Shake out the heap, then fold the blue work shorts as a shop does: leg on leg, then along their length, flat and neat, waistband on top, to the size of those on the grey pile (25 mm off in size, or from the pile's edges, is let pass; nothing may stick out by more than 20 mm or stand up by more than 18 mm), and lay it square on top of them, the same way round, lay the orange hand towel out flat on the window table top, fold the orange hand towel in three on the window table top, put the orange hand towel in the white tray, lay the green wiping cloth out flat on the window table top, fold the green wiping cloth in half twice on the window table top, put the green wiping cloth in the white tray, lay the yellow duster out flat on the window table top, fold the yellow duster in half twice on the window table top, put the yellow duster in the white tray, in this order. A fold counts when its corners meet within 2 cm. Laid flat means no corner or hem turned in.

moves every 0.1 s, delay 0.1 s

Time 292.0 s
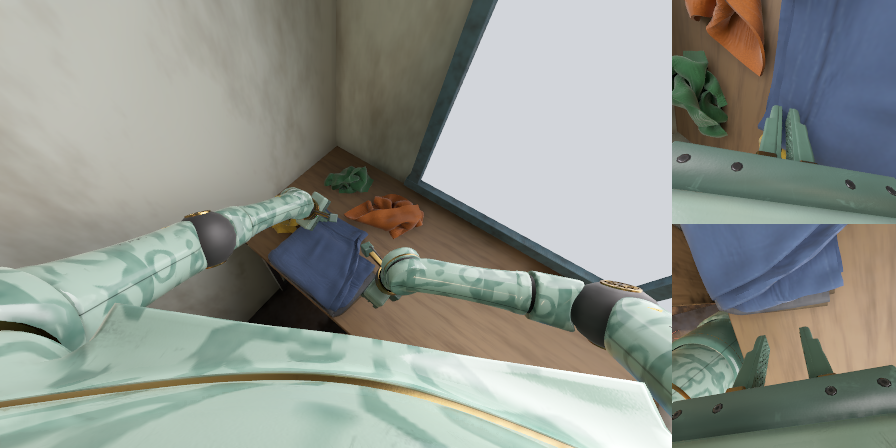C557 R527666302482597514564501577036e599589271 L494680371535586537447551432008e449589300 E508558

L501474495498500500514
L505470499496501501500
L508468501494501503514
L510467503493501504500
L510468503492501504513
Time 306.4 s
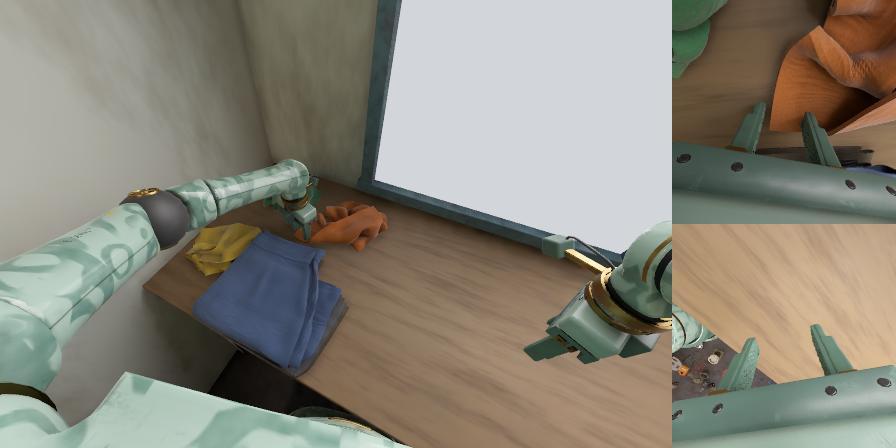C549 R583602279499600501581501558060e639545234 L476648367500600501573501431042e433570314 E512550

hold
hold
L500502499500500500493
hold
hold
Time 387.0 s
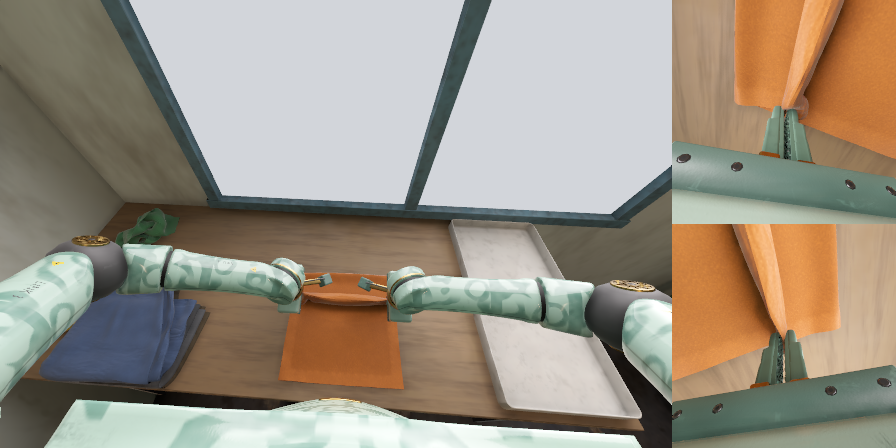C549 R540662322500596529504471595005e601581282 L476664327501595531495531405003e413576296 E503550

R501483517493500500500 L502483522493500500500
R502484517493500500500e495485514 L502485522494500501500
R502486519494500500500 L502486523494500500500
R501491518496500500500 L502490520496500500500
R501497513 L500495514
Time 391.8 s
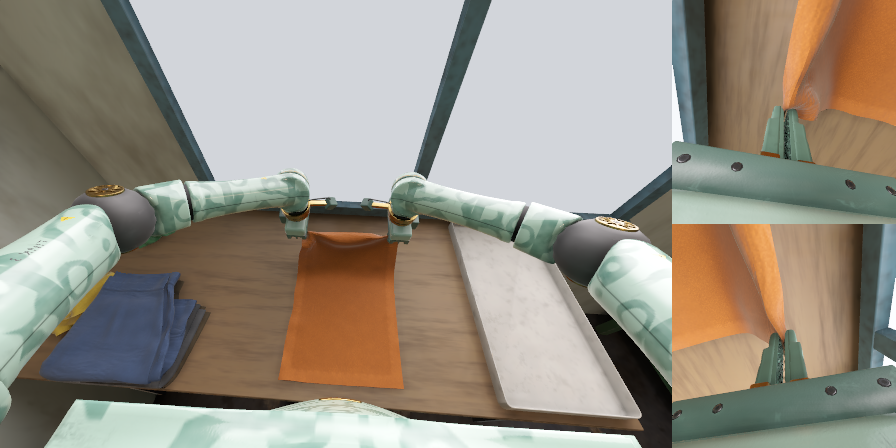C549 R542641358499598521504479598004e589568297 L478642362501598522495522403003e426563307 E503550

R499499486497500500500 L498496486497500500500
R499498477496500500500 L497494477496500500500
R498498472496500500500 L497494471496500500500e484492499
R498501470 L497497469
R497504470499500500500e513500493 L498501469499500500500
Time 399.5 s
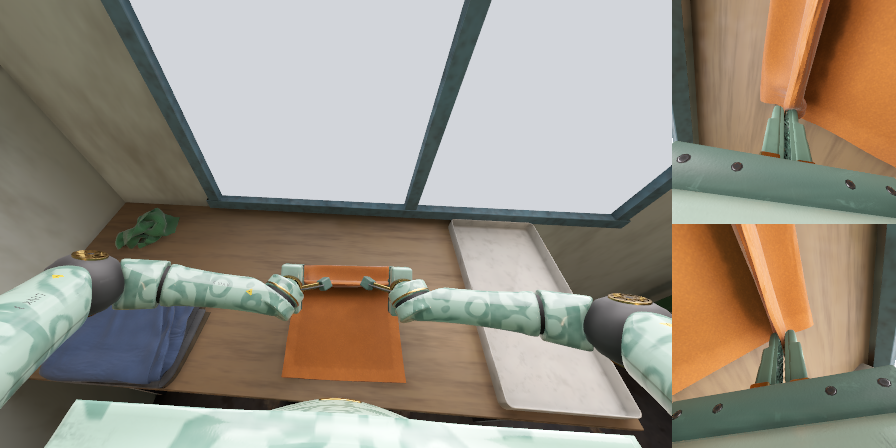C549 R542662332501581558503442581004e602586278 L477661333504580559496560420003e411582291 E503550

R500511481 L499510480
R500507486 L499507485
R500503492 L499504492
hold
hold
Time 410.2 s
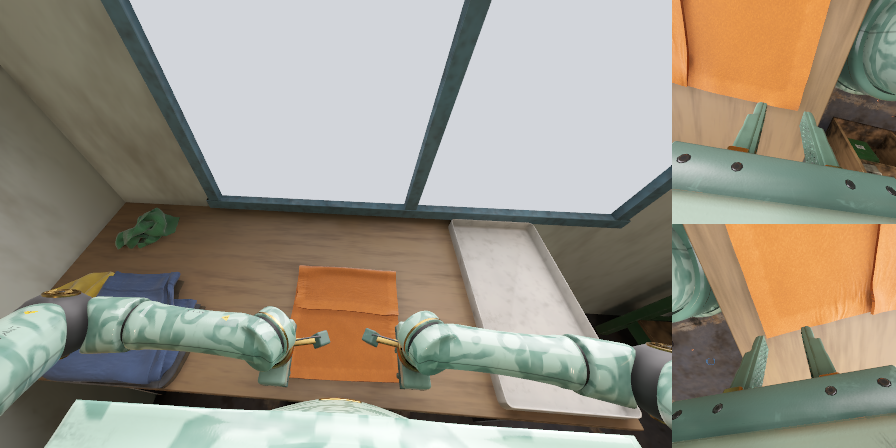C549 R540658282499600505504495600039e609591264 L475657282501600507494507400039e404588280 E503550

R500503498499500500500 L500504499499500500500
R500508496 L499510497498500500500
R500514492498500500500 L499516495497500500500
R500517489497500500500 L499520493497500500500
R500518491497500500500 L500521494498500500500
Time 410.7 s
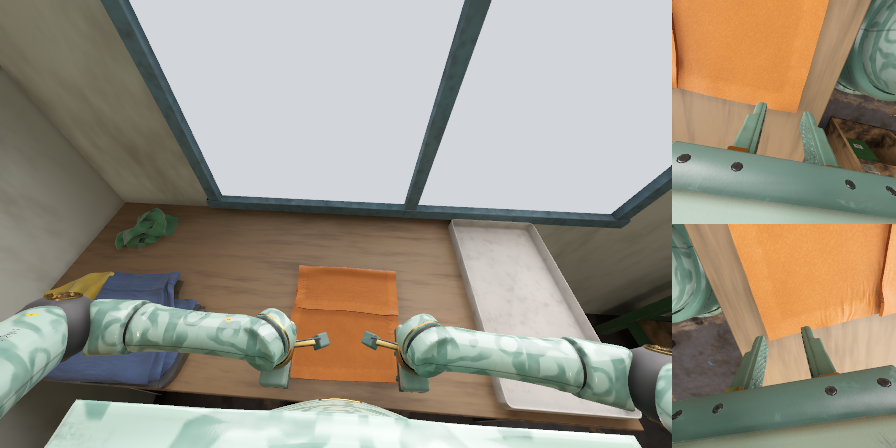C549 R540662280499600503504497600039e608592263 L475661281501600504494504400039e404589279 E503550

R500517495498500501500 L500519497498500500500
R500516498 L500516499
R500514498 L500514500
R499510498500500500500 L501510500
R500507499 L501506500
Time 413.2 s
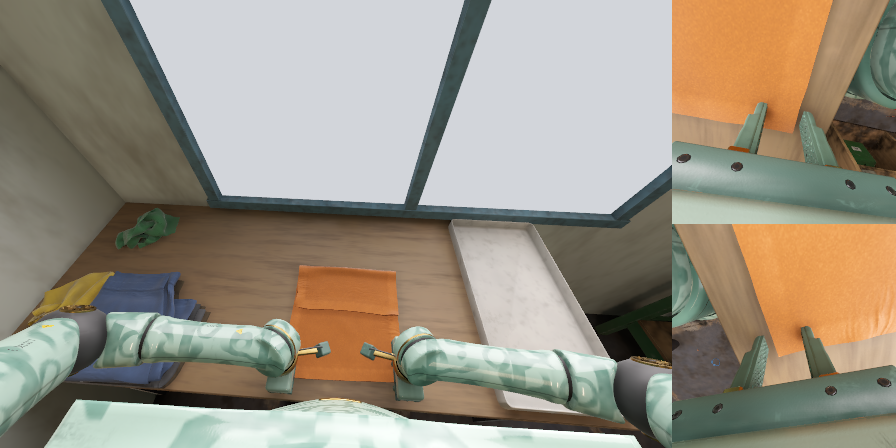C549 R540672278498600500504500600035e606595261 L475673280501600502495502400034e407593276 E503550

hold
R501502499500500499497
R501502499499500499509
R501502498499500500494 L500502499499500500492
hold
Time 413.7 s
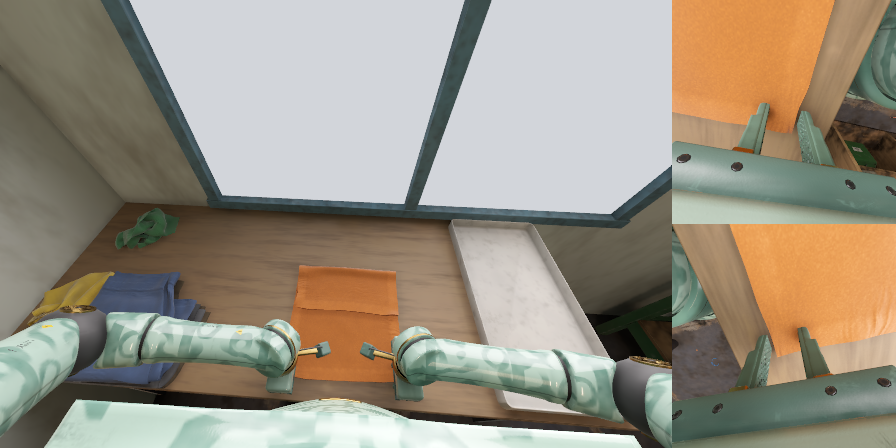C549 R540672278499600500504500600034e606595261 L475673280501600502495502400034e407593276 E503550

R500502499499500500490
hold
L499502498499500500492
hold
hold
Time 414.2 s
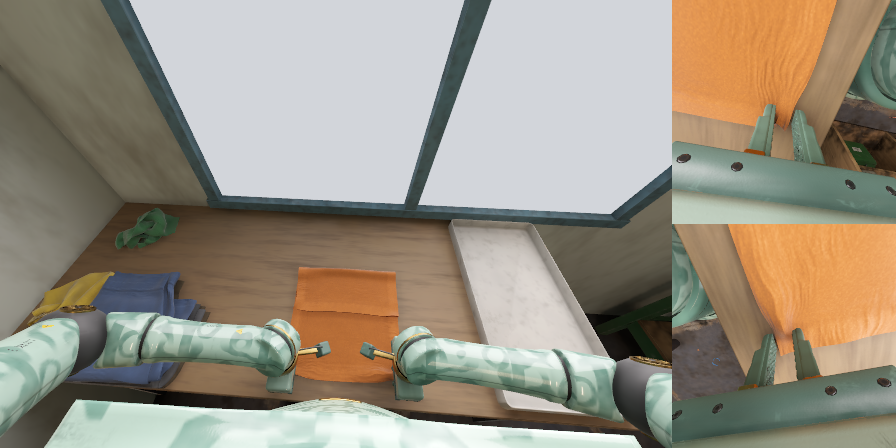C549 R540672278498600500504500600020e606595261 L475673280501600502495502400020e407593276 E503550

R501502499
R501502499500500500493 L499502499499500501493
hold
hold
hold
R501502499499500500494 L500503499500500500494
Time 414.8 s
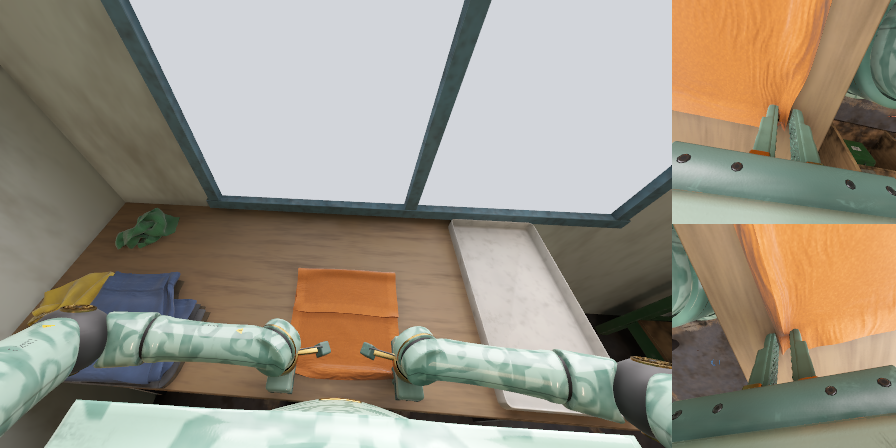C549 R540672278498600501504500600015e606595260 L475673280500600501495501400015e407593276 E503550

hold
L499502498
hold
R501502499500500499497 L499502499499500500497
hold
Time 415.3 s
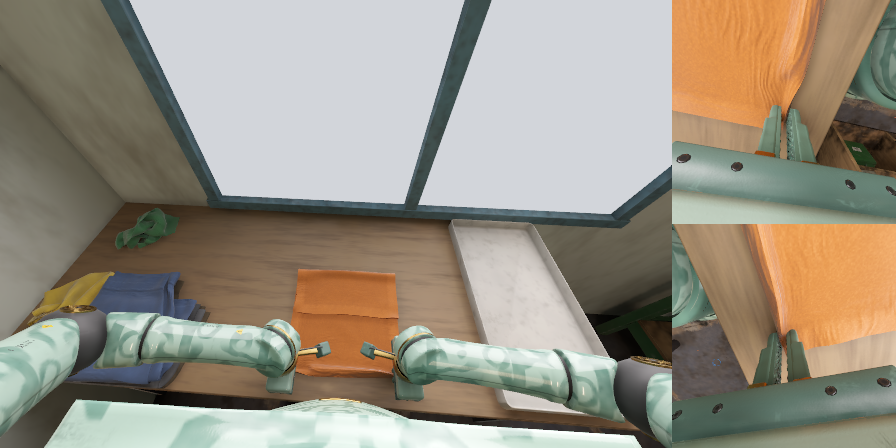C549 R540672278498600500505500600008e606595261 L475673280501600502495502400008e407593276 E503550

hold
hold
hold
R501503498499500500490 L499503499500500501490
hold
R501502499 L499502499
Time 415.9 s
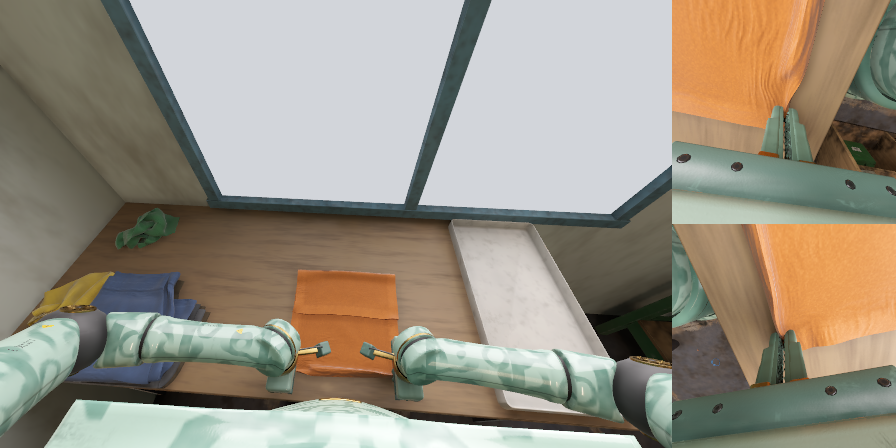C549 R540672278498600500504500600004e606595261 L475673280500600502495502400004e407593276 E503550

hold
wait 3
R501498500 L499497500
R501493501 L498492501
R501486504 L498486503
R501481507500500499500 L497481506
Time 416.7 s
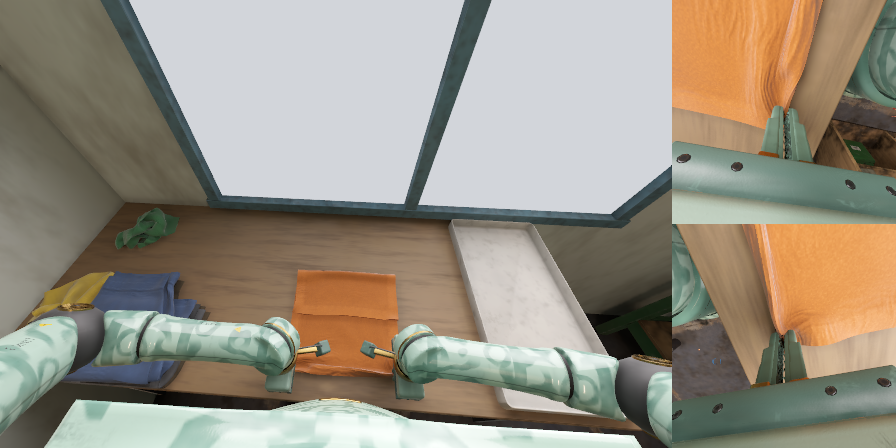C549 R540670278498600500504500600004e606595261 L475671280500600501495501400004e407593276 E503550

R502480511 L498481510499500500500
R502481515 L499483513
R503483517 L500485516
R504485518 L500485519
R504487519499500499500 L501487520
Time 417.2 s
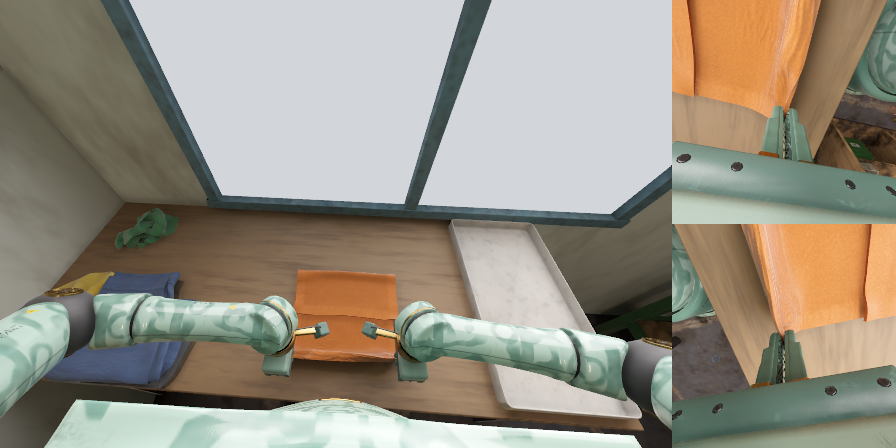C549 R540660285498600500504500600004e608591265 L475661287501600500495500400004e405588280 E503550

R504489520 L501490521
R503494522498500499500 L501495523499500501500
R503498523497500500500 L500499524497500501500
R503499523497500500500 L500500524497500501500
R503500523497500500500 L500500523497500500500
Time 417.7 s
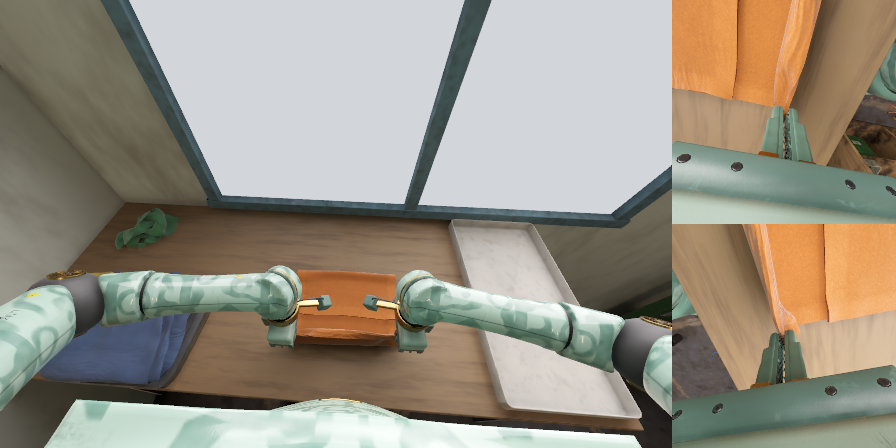C549 R541657296498600496504504600004e607588271 L476658298501600497495497400004e407585286 E503550

R503500523497500499500 L500500522497500501500
R503500523497500499500 L499501522497500501500
R503502524497500500500 L499502523497500501500
R502504524497500500500 L500504523497500501500
R502506523497500500500 L500505523497500501500
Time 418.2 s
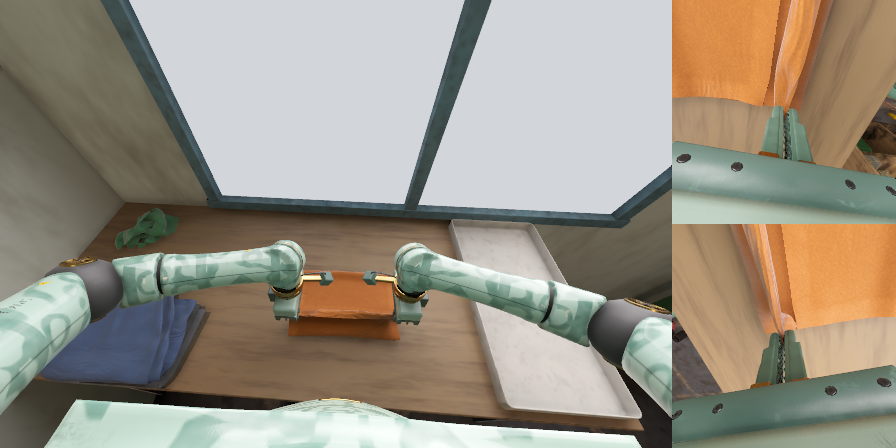C549 R542657309498599490504510599004e602586277 L476658310500600491495491401004e411583290 E503550

R502507522497501499500 L500506523497500501500
R502507521497501499500 L501507522497500500500
R502507521497500500500 L501508522497500500500
R502508520497500500500 L501509522497500501500
R503510520497500500500 L501509521497500501500
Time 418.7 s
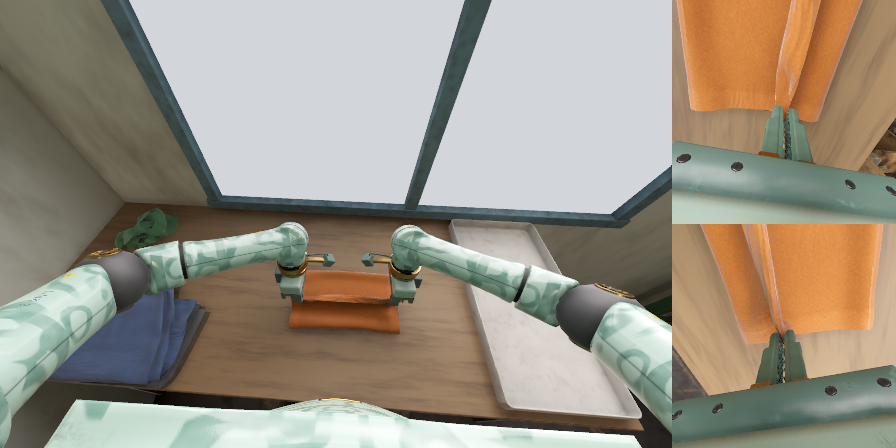C549 R542661320498599484505516599004e595586283 L477662322500599485495485401004e419583294 E503550

R504511521497500500500 L500510520497500501500
R504512521498500499500 L500510519498500501500
R502510517498500499500 L500509515499500501500
R501506511 L500506510499500501500
R501503505 L499503505
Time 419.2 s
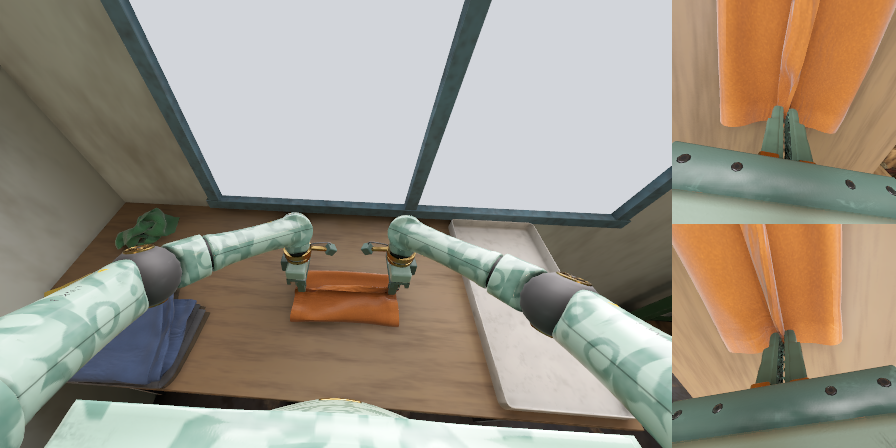C549 R543666330497598478505522597004e583586287 L478667331500598480495480402004e430584296 E503550

L499501501
hold
hold
R501500502 L499500501
R502500504 L499500503
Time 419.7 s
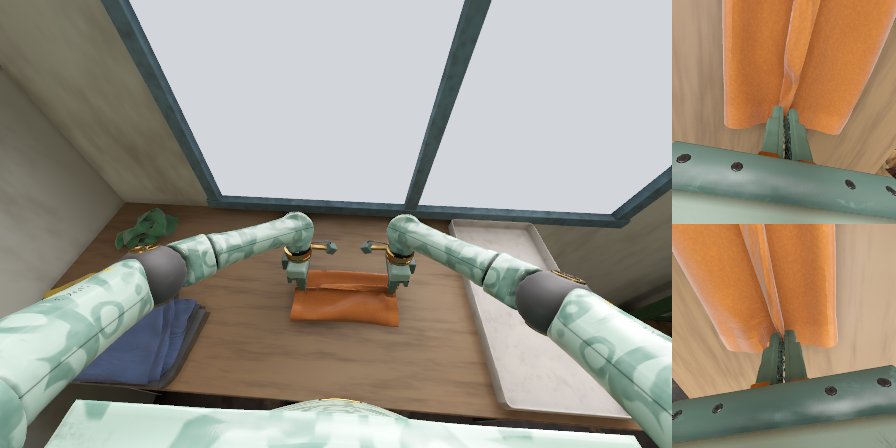C549 R543667331498598479505521598004e582586288 L478667332499598480495480402004e432584297 E503550

R502501507 L499500506
R501501509 L499501507
R502501510 L500501508
R502501510 L500500507
R502501508 L500500506
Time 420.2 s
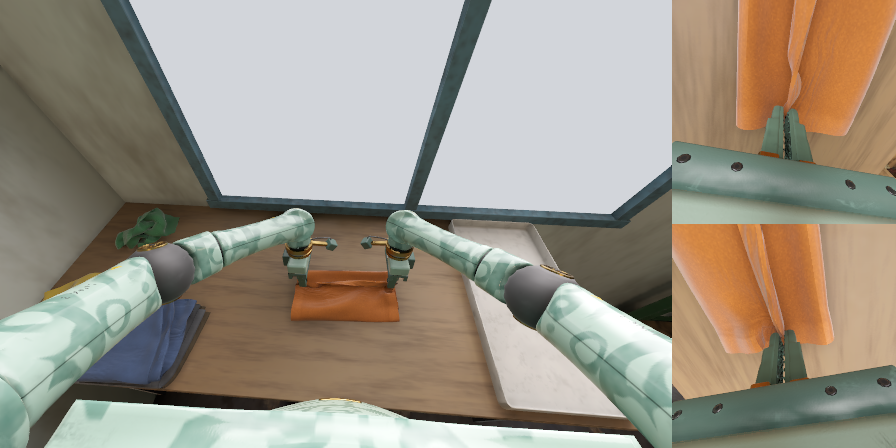C549 R543667335497598478505522598004e578585290 L478668336500598480495480402004e435583298 E503550

R502500506 L500501505
hold
hold
hold
R501500500500500499514 L499500501500500500514
R501499501500500499511 L499500502500500500510
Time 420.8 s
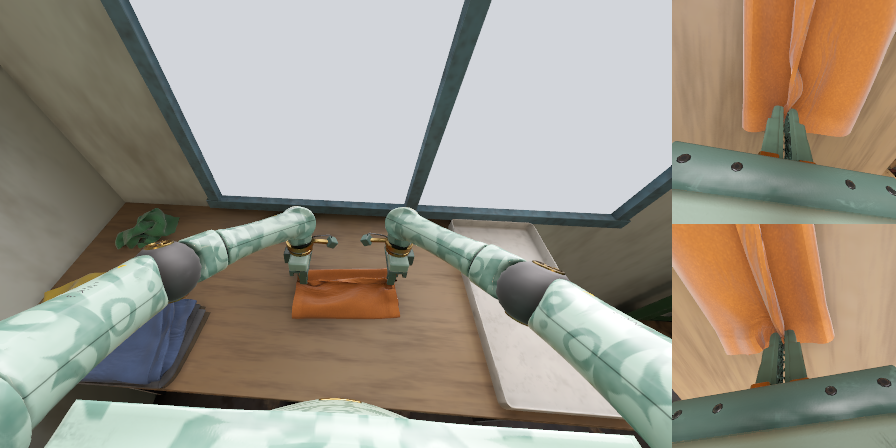C549 R543667337497598479505521598004e575585291 L478668337499598480495480402004e438583298 E503550

R501499502 L499499503
R500498502500500500507 L501498504500501500506
R500498503 L501498504
R500497503500500500508 L500498505500500500517
R500497504 L500496506
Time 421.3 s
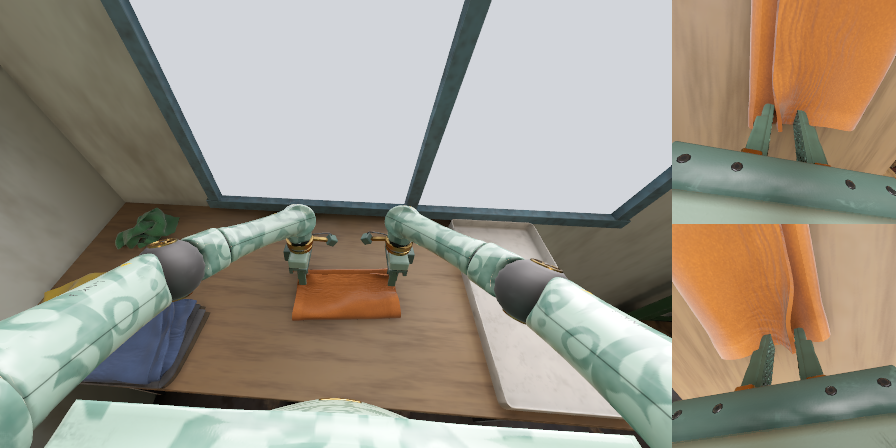C549 R543667339498598479505521598024e574584292 L478668339499598480494480402024e439583299 E503550

R500496506500500500506 L501494508500500500506
R501493509 L502492510
R501489511500500500508 L501490512501500500507
R501486510501500500500 L501486510
R500484507502500500504 L500484506502500500505
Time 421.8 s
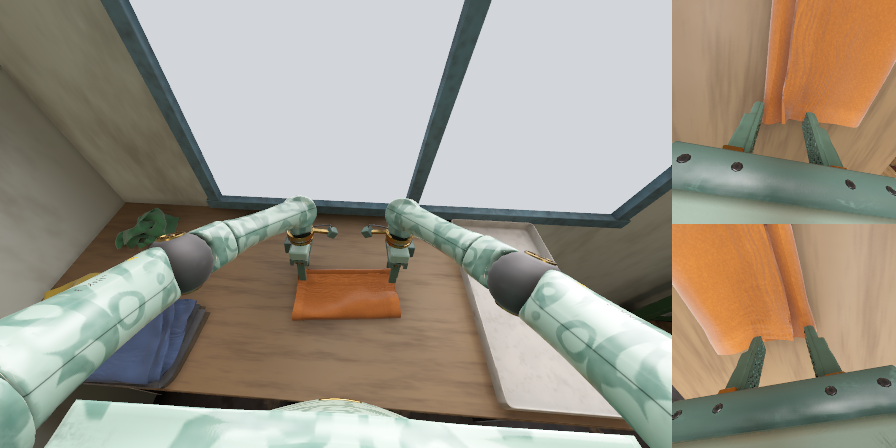C549 R544664343498598478505522598046e571581294 L478664344500598480494480402045e443580301 E503550

R501484504503500500500 L499485503503500500500
R500487502 L499487501
R500493501501500500500 L500492500
hold
hold
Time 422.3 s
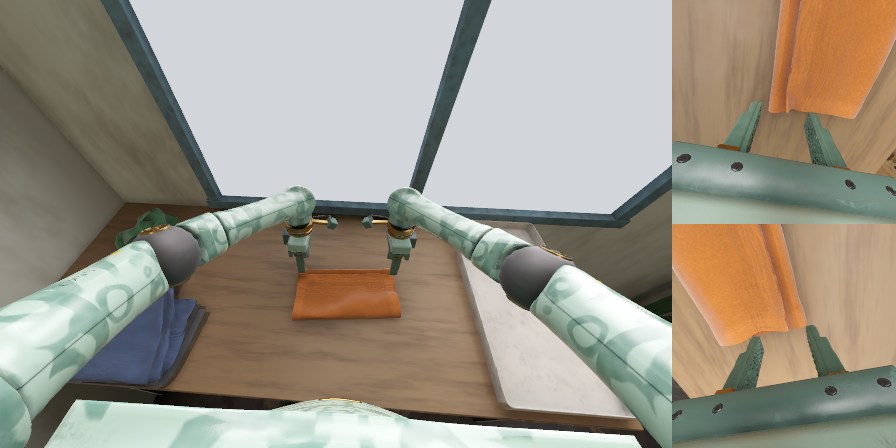C549 R544657345498598482505518598050e575580295 L478657346500599483494483402050e438578302 E503550

hold
R498502495501500500490 L501503495502500500489
R497506491503500500468 L501506490503500500468
R496510488504500500500 L501510483504500500500
R496513486505500499490 L501512480505500500491
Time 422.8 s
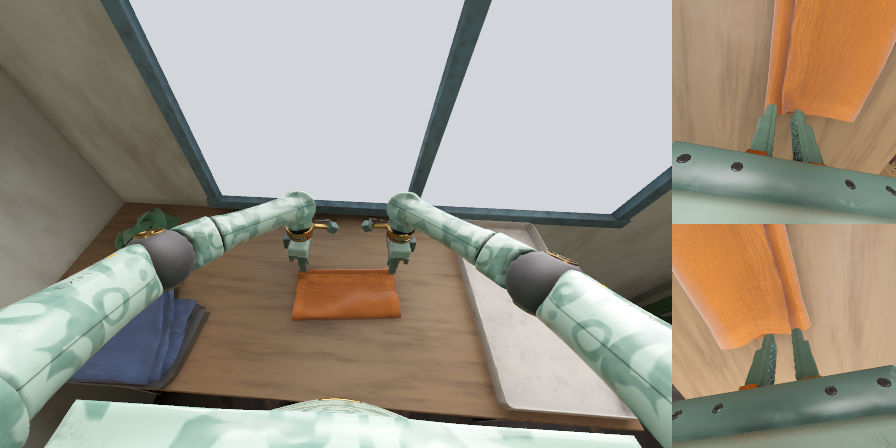C549 R543659343498599485505515599018e578581293 L479659344499599486494486401018e436579301 E503550

R496513486505500499500 L501514481504500499500
R497513489503500500500 L501513486503500499500e491505494
R498513494 L501513492
R499513497 L500512497
R500509499501500500500 L500510498500500500500
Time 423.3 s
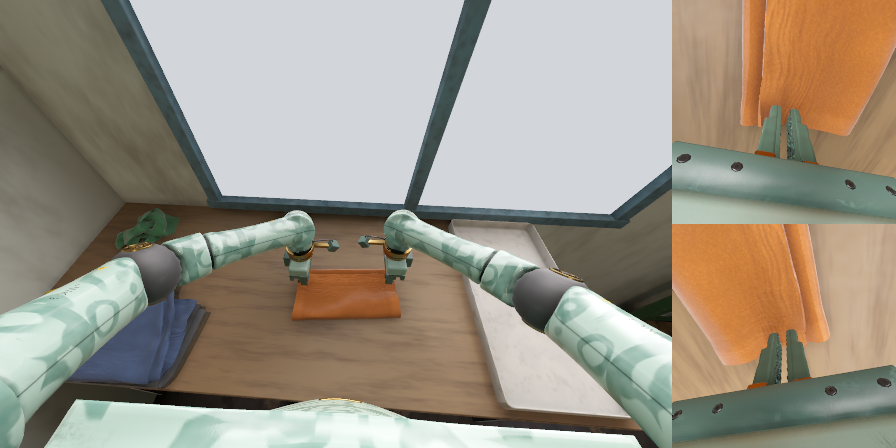C549 R541666338499599490505510599008e581586289 L479667336500600492494492401009e430583297 E503550

R500506499 L500507498
L500504499
R500501500
hold
hold
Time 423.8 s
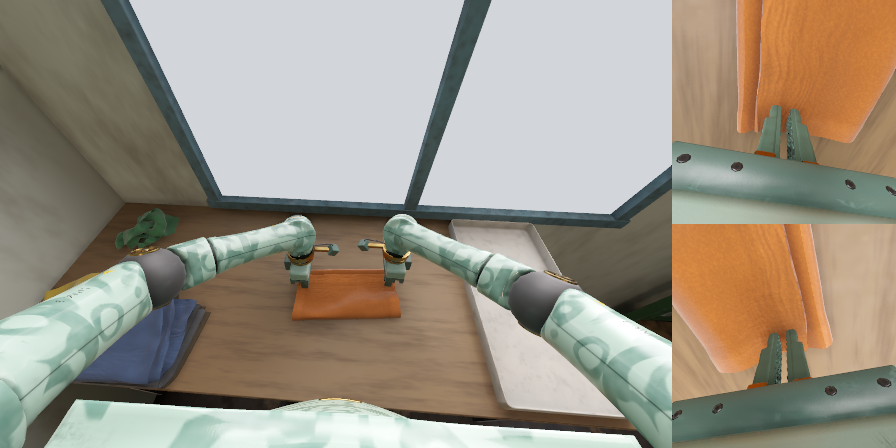C549 R541669338499600491505509599008e580587288 L479670336500600492494492401009e431585296 E503550

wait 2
R500500499
L500500500
R500501499
L500501499
hold
R500500500 L500501499500500500497
R500501500
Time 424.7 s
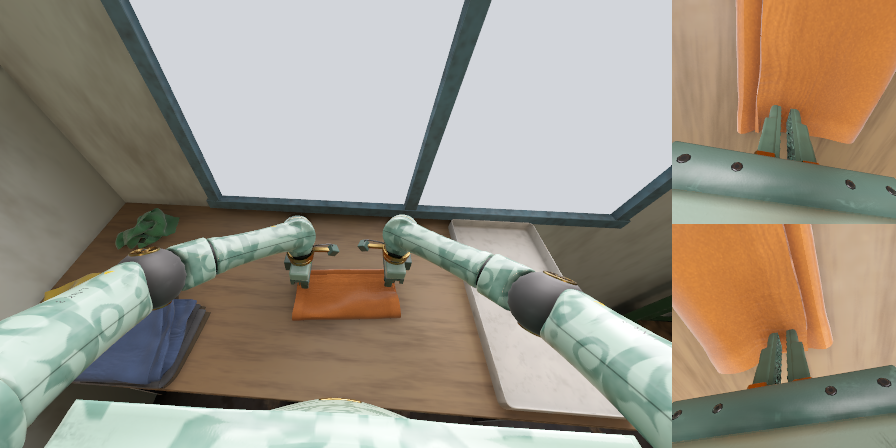C549 R541669338499600491505509599008e579587288 L479670336500600492494492401009e432585296 E503550

L500500500500500500506
L500500500
hold
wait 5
R500501499
L500501500
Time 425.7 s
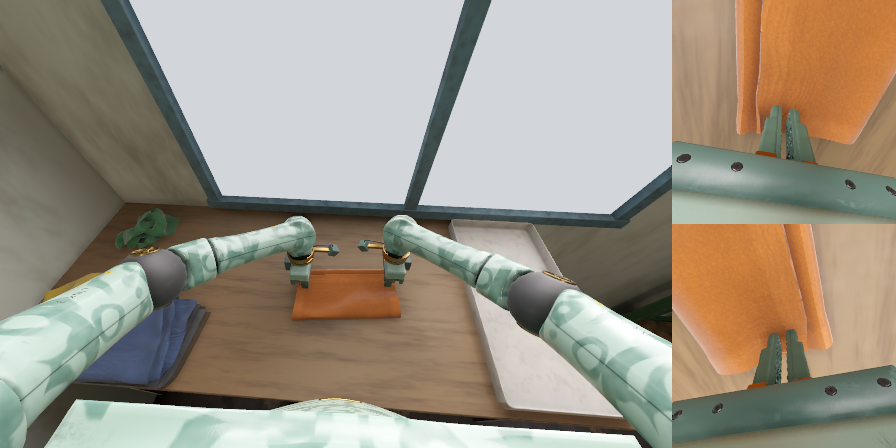C549 R541670338499600491505509599008e579587288 L479670336500600492494492401007e432585296 E503550

hold
hold
L500500499
R500501500
hold
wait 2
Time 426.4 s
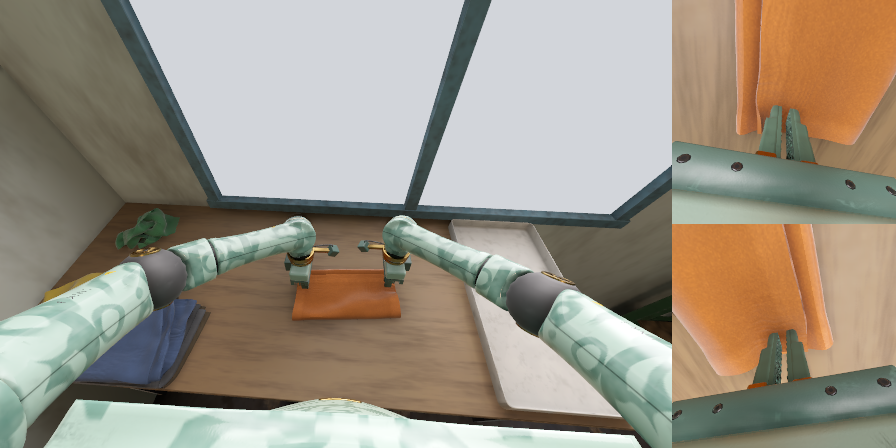C549 R541670338499600491505509599008e579587288 L479670336500600492494492401007e432585296 E503550

L500500500
R500500501 L500500501
R500500502 L500500502
R500500503 L500500503
R500500504 L500500504
R500500505 L500500505
R500500505 L500500505
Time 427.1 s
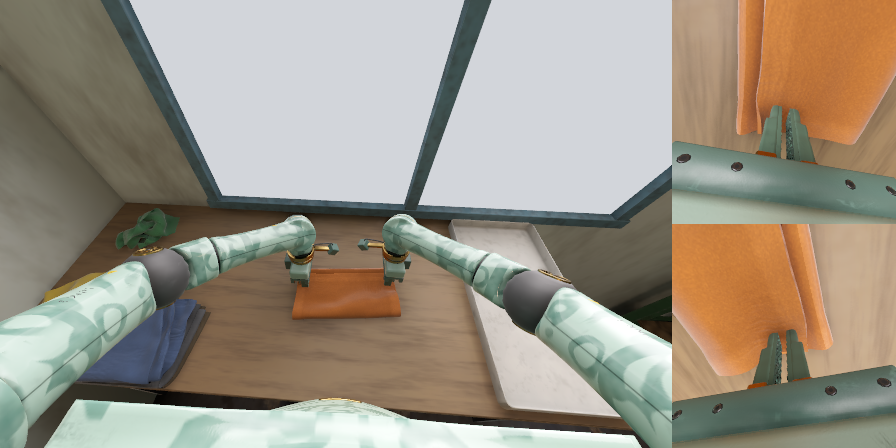C549 R541670339499600491505509599008e578587289 L479671337500600492494492401007e433585296 E503550

R500500504 L500501505
R500500504 L500501504
R500500505 L500500504
R500500505 L500500505
R500501504 L500500505
